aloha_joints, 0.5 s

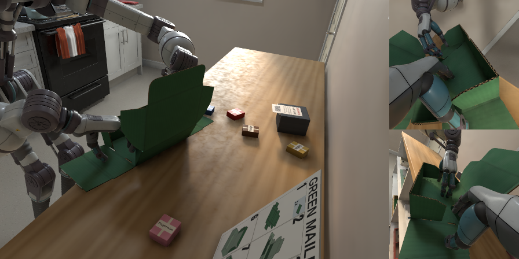R joints 31 38 -7 118 64 -65 -24, 630 -210 893, 19 21 -96, 64 72 28, 65, tips 21 15 153, 30 101 155, 6 101 154. L joints 85 38 -75 96 91 -56 -57, 696 9 872, 20 -7 -98, 19 98 -3, 116, tips 22 11 151, 30 -122 156, 6 -130 155. Torso joints 477. Base. Camera 1086 -780 1416, -29 80 -52, 92 38 7
[1.489, 0.660, -1.301, 1.679, 1.595, -0.982, -0.989, 0.98, 0.022, 0.011, 0.151, 0.030, -0.122, 0.156, 0.006, -0.130, 0.155, 0.545, 0.667, -0.130, 2.062, 1.120, -1.142, -0.412, 0.55, 0.021, 0.015, 0.153, 0.030, 0.101, 0.155, 0.006, 0.101, 0.154, 0.477, 0.000, 0.000, 0.000]

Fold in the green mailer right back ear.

[1.483, 0.658, -1.305, 1.671, 1.592, -0.977, -0.996, 0.85, 0.024, 0.009, 0.151, 0.030, -0.115, 0.157, 0.006, -0.130, 0.155, 0.583, 0.710, -0.188, 2.110, 1.123, -1.201, -0.470, 0.68, 0.021, 0.008, 0.153, 0.030, 0.108, 0.155, 0.006, 0.112, 0.155, 0.477, 0.000, 0.000, 0.000]
